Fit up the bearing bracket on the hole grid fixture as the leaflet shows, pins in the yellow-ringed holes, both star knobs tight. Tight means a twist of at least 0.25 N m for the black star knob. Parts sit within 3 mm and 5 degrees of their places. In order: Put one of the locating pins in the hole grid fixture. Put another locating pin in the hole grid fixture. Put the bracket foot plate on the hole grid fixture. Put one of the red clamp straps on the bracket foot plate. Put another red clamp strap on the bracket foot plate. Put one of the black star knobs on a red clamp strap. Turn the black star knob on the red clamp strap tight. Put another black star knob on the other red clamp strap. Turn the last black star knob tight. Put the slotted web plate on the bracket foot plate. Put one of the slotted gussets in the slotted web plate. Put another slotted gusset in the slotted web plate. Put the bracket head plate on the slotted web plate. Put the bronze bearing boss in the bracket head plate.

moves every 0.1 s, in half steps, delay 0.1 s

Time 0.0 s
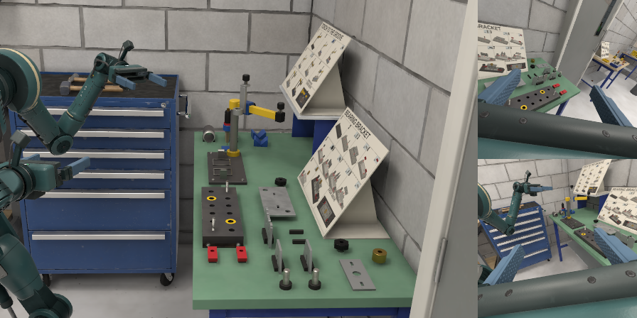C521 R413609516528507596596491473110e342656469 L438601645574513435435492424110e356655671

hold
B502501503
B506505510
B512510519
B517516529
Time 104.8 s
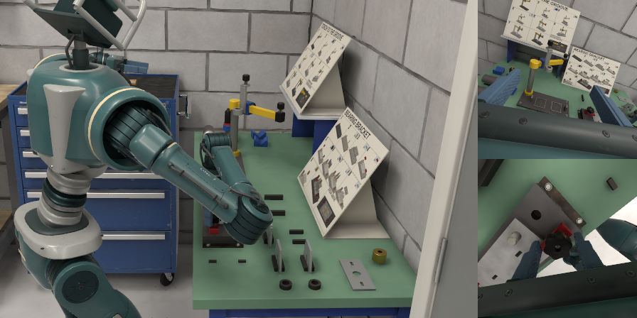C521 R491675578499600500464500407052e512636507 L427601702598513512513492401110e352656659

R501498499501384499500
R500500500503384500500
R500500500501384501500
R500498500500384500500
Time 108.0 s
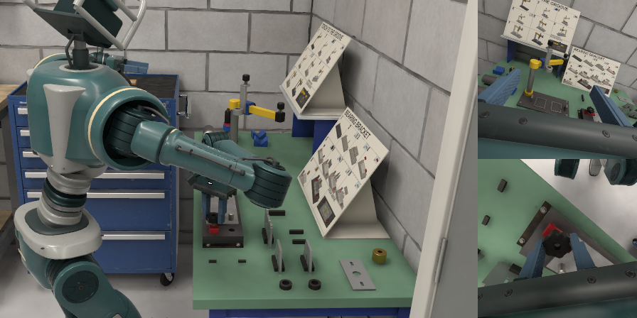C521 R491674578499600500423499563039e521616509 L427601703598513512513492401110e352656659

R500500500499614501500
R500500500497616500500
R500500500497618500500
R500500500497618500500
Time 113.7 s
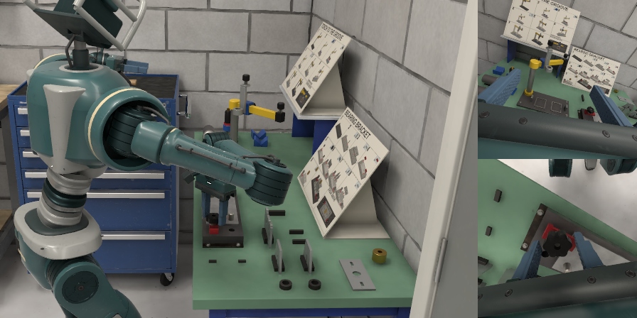C521 R491675578499600500428499569052e521615509 L427601703598513512513492401110e352656659

R500500500500472500500
R500500500
R500500500500500500500
hold
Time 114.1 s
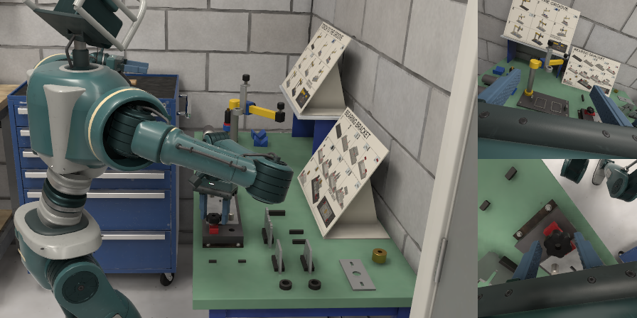C521 R491675577499600500408499539052e522614509 L427601702598513512513492401110e352656659

R500500500500500500460
R500500500500500500460
R500500500500500500460
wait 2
R500500500500500500460
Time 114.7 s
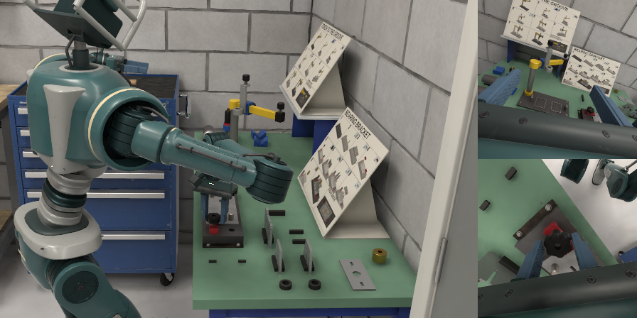C521 R491675578499600500408499539041e522614509 L427601703598513512513492401110e352656659

R501500499500502500490
R501500499500502500490
R501500499500516500490
R501500499500542500500e499498501
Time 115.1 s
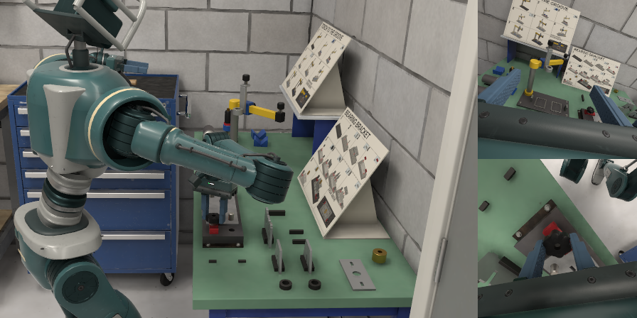C521 R491675578499600500408499540039e522614509 L426601703598513512513492401110e352656659

R501500499497572500500
R501500499497598500500
R500500497497612500500
R499500499497616500500
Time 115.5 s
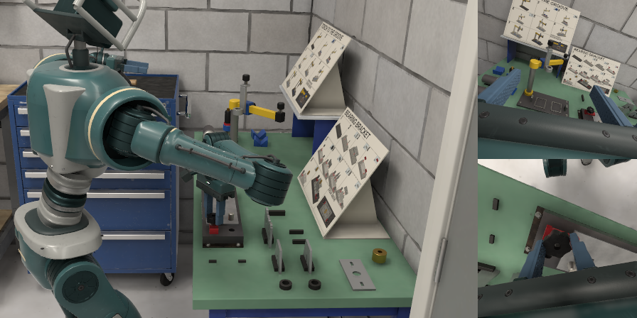C521 R491675578499600501437499578039e521615509 L427601703598513512513492401110e352656659

R499500499497616500500
R499500499496616502500
R499500499496616502500
R497500500496616502500e497510506
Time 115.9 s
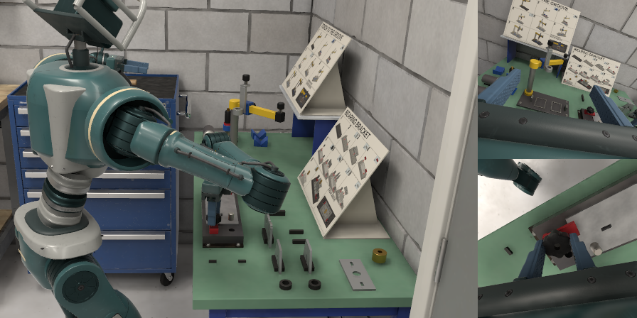C521 R491675578499600502528499596039e520619507 L427601703598513512513492401110e352656659

R497500500496616502500
R497500500496616502500
R497500500494616503500
R499500501496616504500
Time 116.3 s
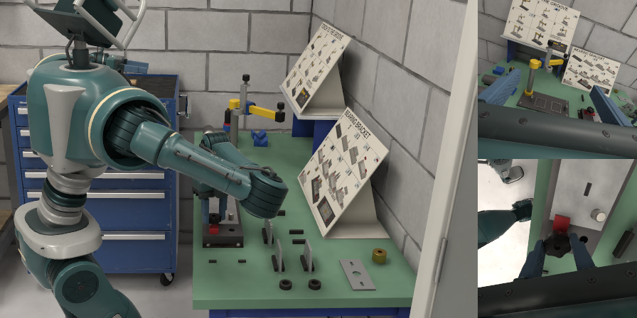C521 R491675577500600501591499542039e519622507 L427601702598513512513492401110e352656659

R497500503497616503500
R497500503497616503500
R497500503499616504500
R500500503500616503500
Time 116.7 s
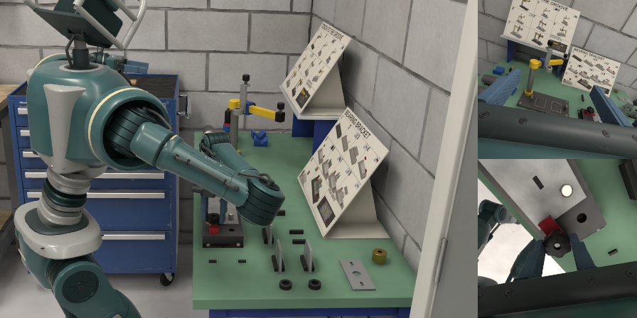C521 R491675577500600500591500459039e517626508 L427601702598513512513492401110e352656659

R500500503500616503500e493512502
R500500503499616501500
R500500503499616501500
R500500503499616501500
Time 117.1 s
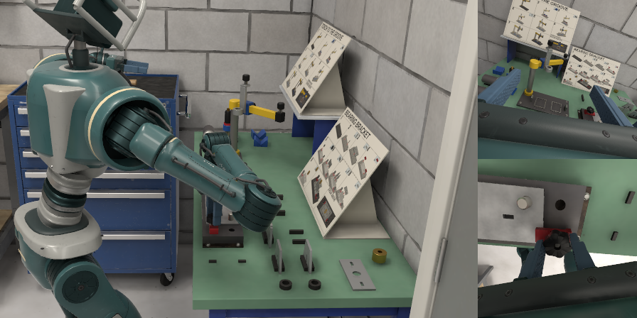C521 R491675578499600500529500404039e516629507 L427601702598513512513492401110e352656659

R501500501499616501500
R501500501499616501500
R501500501499606501500
R501500501499588501500
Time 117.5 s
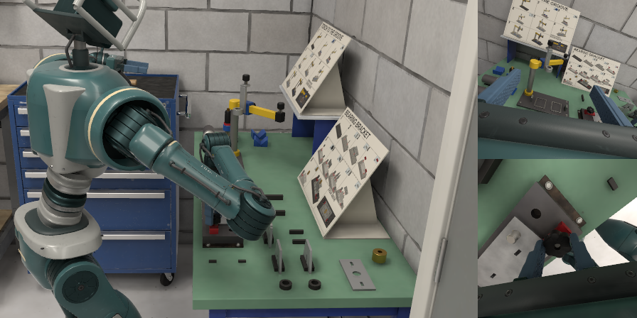C521 R491675578500600501447501415039e513634507 L426601703598513512513492401110e352656659

R501500501497560503500
R501500501497528503500
hold
hold
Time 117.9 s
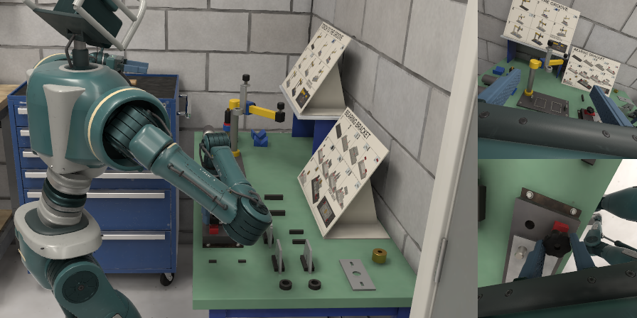C521 R491675578500600501421500439039e511637507 L426601702598513512513492401110e352656659

R500500500500500500500
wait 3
R500500500500500500513
hold
hold
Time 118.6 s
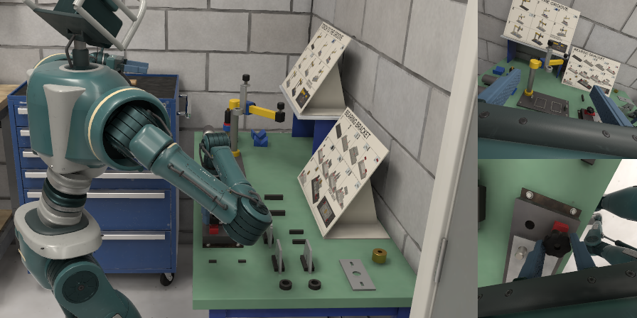C521 R491675578500600501421501439044e511637507 L427601703598513512513492401110e352656659

hold
R500500500500498500500
R500500500499476501500
R503500500499448501500
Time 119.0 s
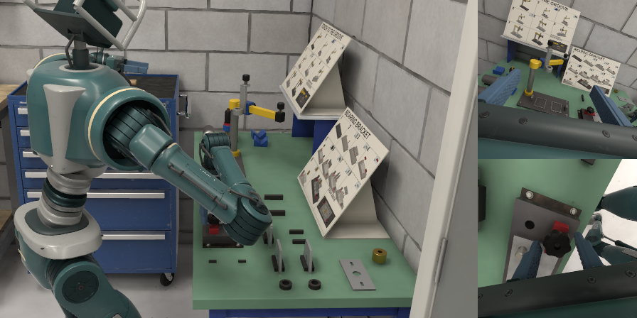C521 R491675578500600501421501439052e511637507 L427601703598513512513492401110e352656659

R503500500499418501500
R501500501500396500500
R500500500501386501500
R500500500501384501500
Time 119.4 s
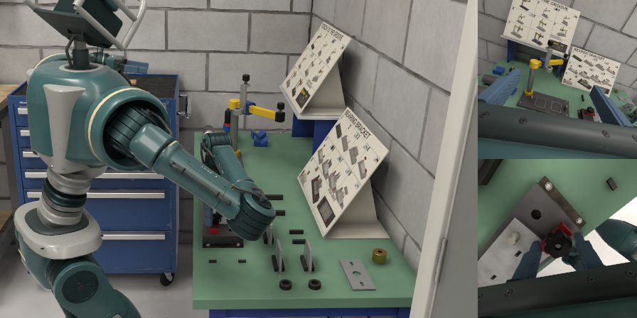C521 R491675578499600500455499410052e513634507 L427601702598513512513492401110e352656659

R500500500503384500500
R500500500503384500500
R500500500501384501500
R500500500501384501500
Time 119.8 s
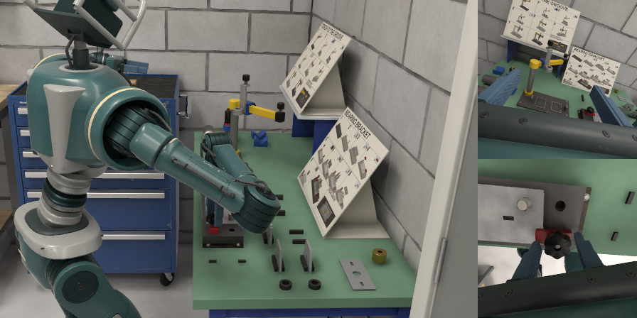C521 R491675578499600500548500412052e516630507 L427601703598513512513492401110e352656659

R501500501501384501500
R500500500501384501500
R500500500501384501500
R500500500503384500500
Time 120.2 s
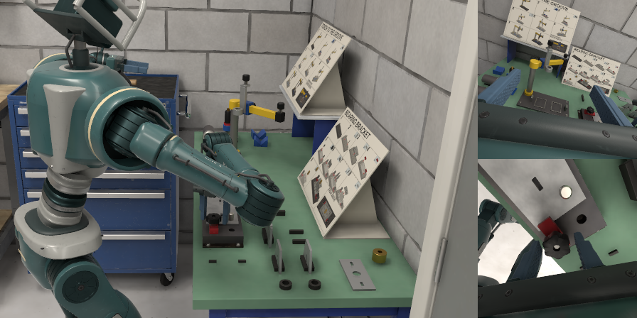C521 R491675578499600499595501468052e518626508 L427601703598513512513492401110e352656659

R500500500503384500500e510476501
R500500500501384501500
R500498500501384501500
R500500500501384501500
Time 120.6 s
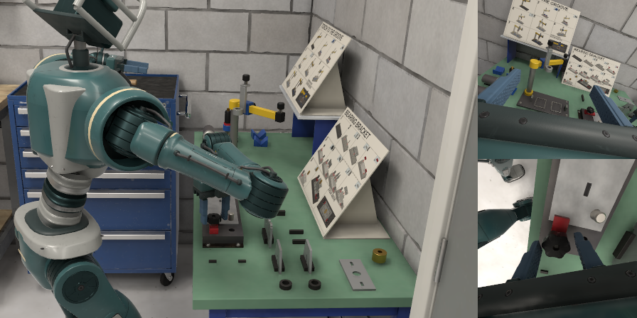C521 R491675578499600500580501560052e519622508 L427601703598513512513492401110e352656659

R500500500501384501500
R501500501501384501500
R500500500501384501500
R500500500501384501500
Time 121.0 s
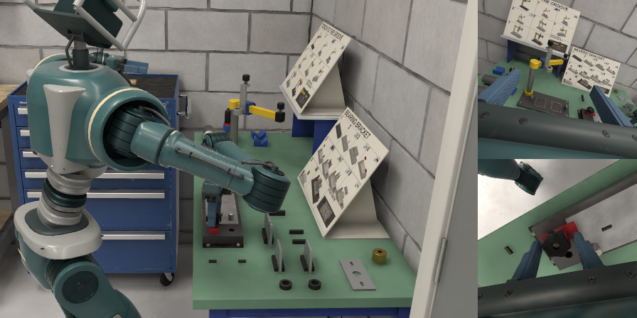C521 R491675578499600500507500600052e520619509 L427601703598513512513492401110e352656659

R500500500501384501500
R500500500501384501500
R500500500501398501500
R500500500501420501500
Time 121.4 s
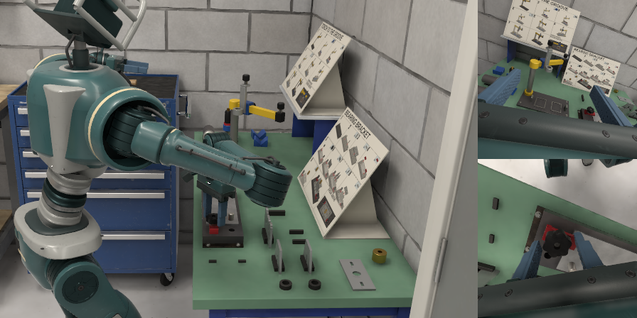C521 R491675578499600499429499571052e521616509 L427601703598513512513492401110e352656659

R500500500501452499500
R500500500501480499500
R500500500
hold
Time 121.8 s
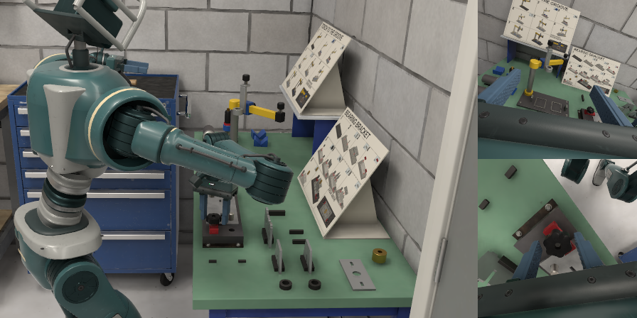C521 R491675578499600500407499538052e522615509 L427601703598513512513492401110e352656659

R500500500500502500460
R500500500500500500460
R499500499500500500460
R500500497500500500460
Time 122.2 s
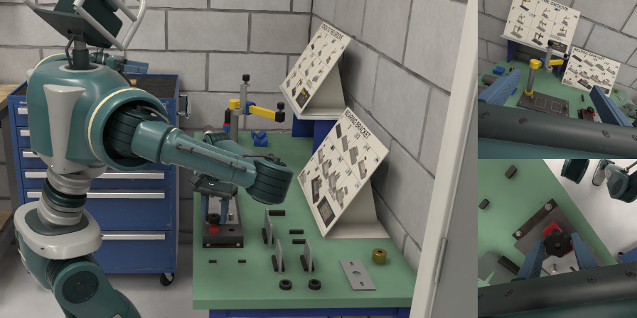C521 R491675578499600500408499538043e522615509 L427601703598513512513492401110e352656659

R500500497500502500500
R500500497499524499500e501496501
R500500497497552500500
R500500497497582500500
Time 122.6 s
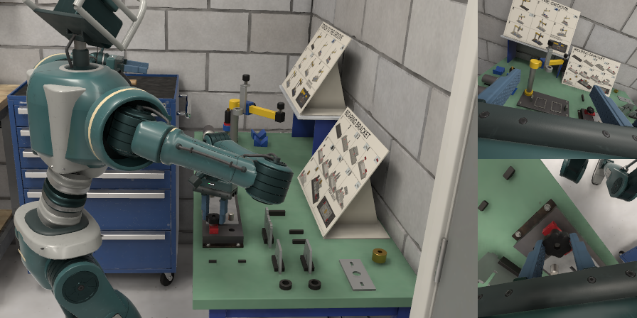C521 R491675578499600500408499540039e522614509 L427601703598513512513492401110e352656659

R500500497497604500500
R500500497496614499500
R499500499496616499500
R499500499496616499500
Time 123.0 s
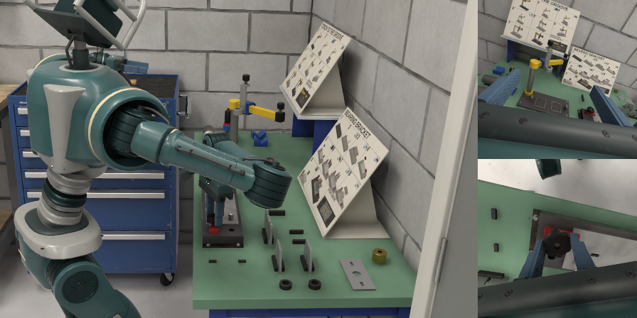C521 R491675578499600501460499592039e521617508 L427601702598513512513492401110e352656659

R499500499494616500500
R499500499494616500500e499510504
R497500500496618502500
R499500501496618502500
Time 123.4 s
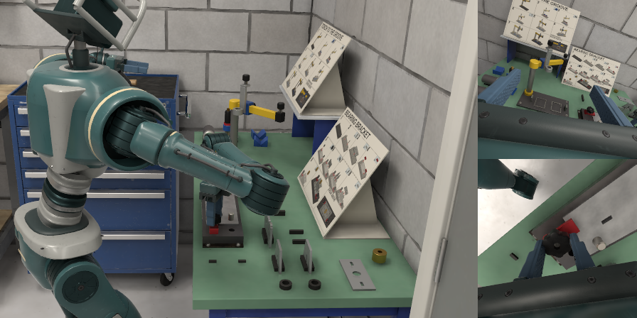C521 R491675577499600501543499590039e520620507 L427601702598513512513492401110e352656659

R499500501496616502500
R499500501496616502500
R499500501496618502500
R500500503497618503500
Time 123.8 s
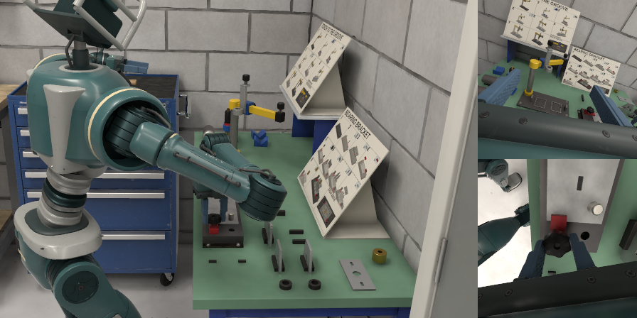C521 R491675577500600501596500526039e518624507 L427601702598513512513492401110e352656659

R500500503497616503500
R500500503499602501500
R501500501499582501500
R501500501499562501500e497504503
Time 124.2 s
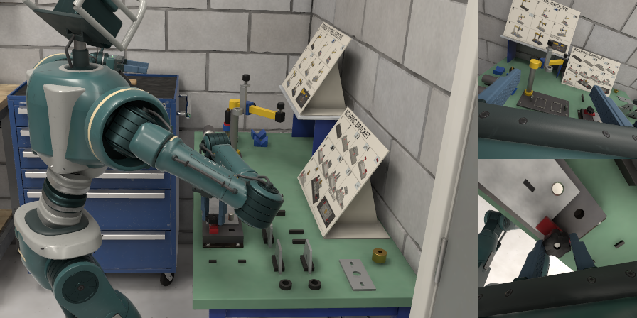C521 R491675577500600500589500454039e517628507 L426601702598513512513492401110e352656659

R501500501499548501500
R501500501499536501500
R503500503500530500500
R503500503500526500500
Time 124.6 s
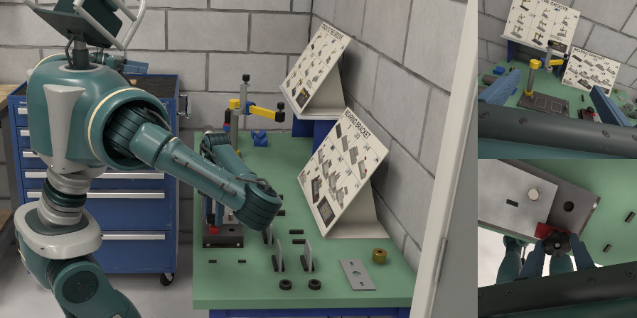C521 R490675577499600500560500420039e516629507 L426601703598513512513492401110e352656659

R501500501500522500500
hold
R503500500500506500500
hold
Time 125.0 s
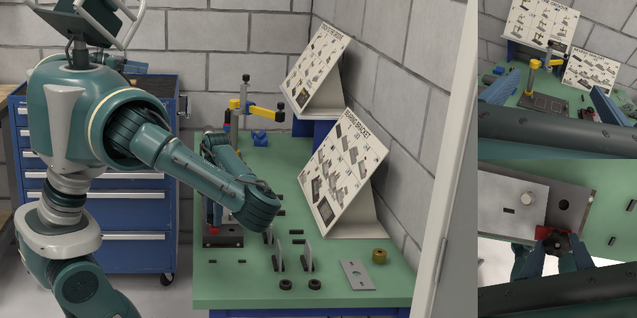C521 R490675577499600500549500413039e516629507 L427601702598513512513492401110e352656659

hold
R501500501500512500500
R501500501500518500500
R501500501500516500500
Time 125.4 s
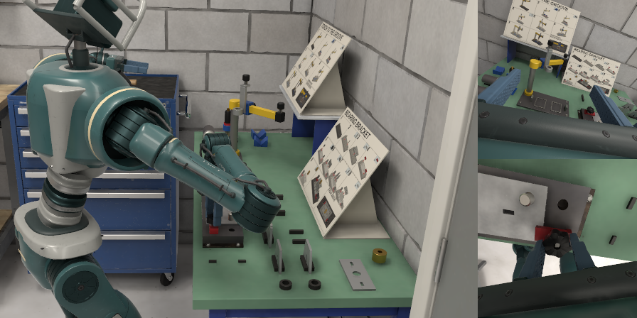C521 R490675577499600500545500411039e516630507 L427601702598513512513492401110e352656659

hold
hold
R503500500500504500512
hold
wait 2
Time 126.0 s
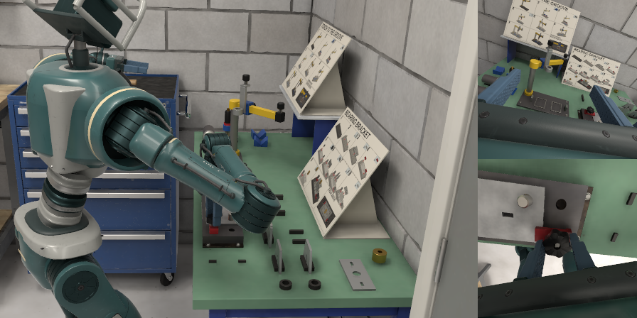C521 R490675577499600500541500409039e515630507 L426601703598513512513492401110e352656659

hold
hold
R499496501
R500478500
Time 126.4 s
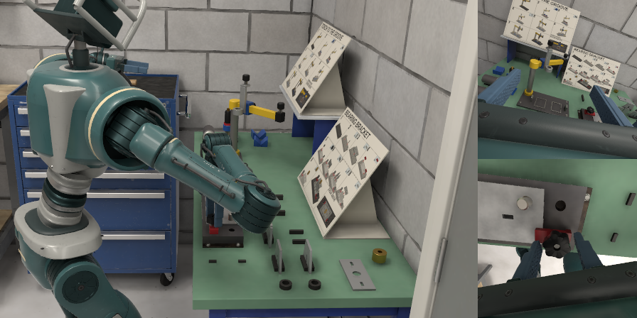C521 R491675577499600500540500408051e515630507 L427601703598513512513492401110e352656659

R504458501500494500500
R523446502508476500500
R544444506517454499500
R560458504523444496500
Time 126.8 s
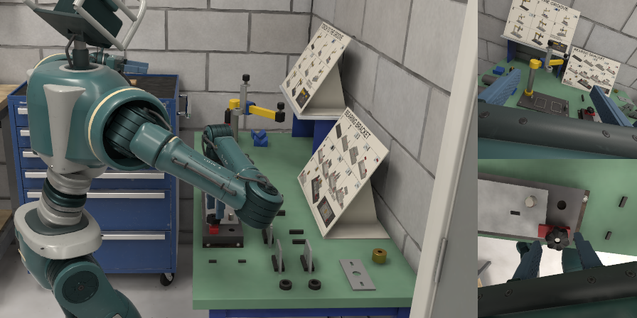C521 R493668578499600502547502412051e517626507 L427601703598513512513492401110e352656659

R567476505522440494500
R568490506522440491500
R568496506522440491500
R567500505522440488500
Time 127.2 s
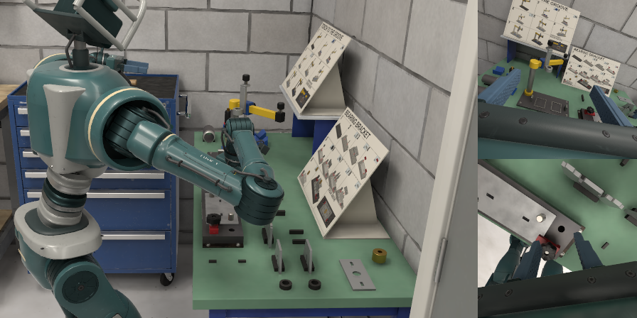C521 R506661579499598518580512441051e516619496 L427601703598513512513492401110e352656659

R567502505525442485500
R569510505525444482500
R569516505523446481500
R554526504518456481500
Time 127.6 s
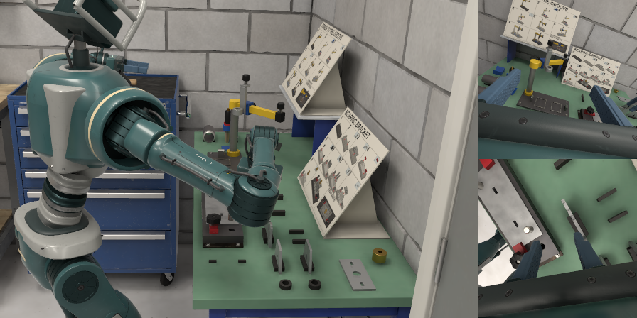C521 R519662580497595532596511476051e513616488 L427601703598513512513492401110e352656659

R534530502514468485500
R514522500507482493500
hold
R500502500
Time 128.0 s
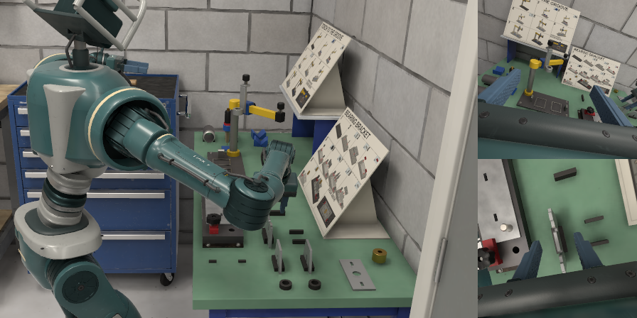C521 R529667581497590542600500506051e511617485 L427601702598513512513492401110e352656659

hold
R499502501500500500477
R494512503
R493524504
